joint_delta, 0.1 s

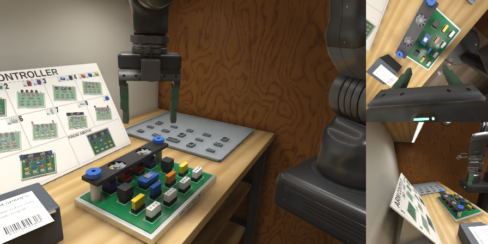R joints -64 29 92 0 59 94, 318 371 218, 0 0 -100, -50 -86 0, 80. Torso joints 486. Base. Camera -105 638 375, 73 -61 -32, -63 -78 4

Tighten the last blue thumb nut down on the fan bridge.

done
